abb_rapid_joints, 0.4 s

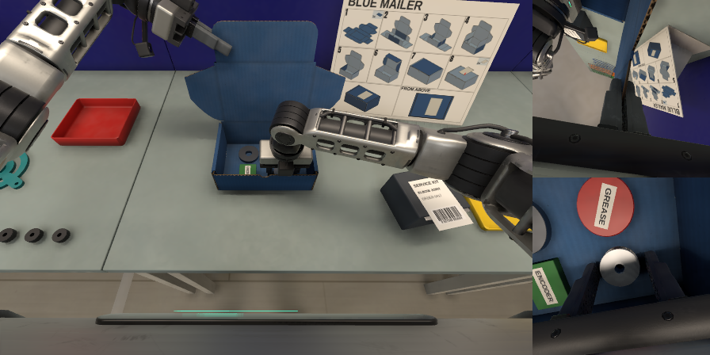R joints 57 20 -83 92 50 -84 72, 439 -41 16, 18 0 -98, -1 -100 0, 53. L joints 70 23 -47 52 110 -87 116, 577 83 261, -7 -85 -52, 99 -1 -12, 2. Torso joints 485. Base. Head 0 57. Camera 109 0 504, 54 0 -84, 0 -100 0
T_ROB_R: MoveAbsJ [57.5,20.3,-82.6,92.4,49.8,-83.6,72.1], vmax, fine, tool0;
T_ROB_R: g_MoveTo 53.3;
T_ROB_L: MoveAbsJ [69.9,23.4,-47.3,51.8,109.9,-86.7,115.6], vmax, fine, tool0;
T_ROB_L: g_MoveTo 2.3;
Set_torso [485.2];
Set_base [0.0,0.0,0.0];
Set_head [0.1,57.3];

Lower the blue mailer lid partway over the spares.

T_ROB_R: MoveAbsJ [57.1,20.2,-82.8,91.8,49.7,-83.0,71.8], vmax, fine, tool0;
T_ROB_R: g_MoveTo 53.2;
T_ROB_L: MoveAbsJ [61.6,31.2,-44.1,72.5,104.6,-73.7,108.6], vmax, fine, tool0;
T_ROB_L: g_MoveTo 0.0;
